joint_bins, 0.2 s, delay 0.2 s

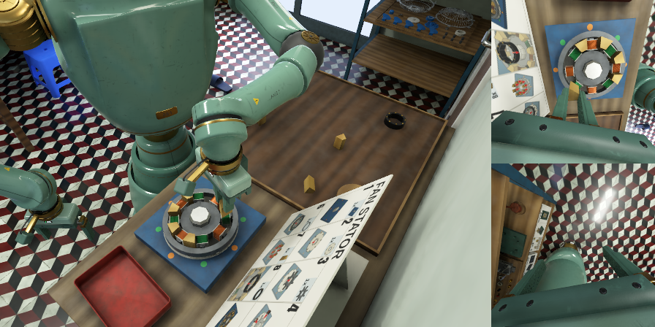R joints 70 71 -125 119 -155 55 -92, 250 -350 686, 0 -1 -100, -49 -87 0, 108. L joints 87 6 -78 75 118 -121 25, 517 -4 946, -1 1 -100, -99 -12 1, 18. Torso joints 305. Base. Camera 863 -155 1491, -57 33 -75, 48 88 1

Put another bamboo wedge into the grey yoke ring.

128 128 128 128 128 128 128 250 127 116 130 108 121 131 115 22 128 128 128 128
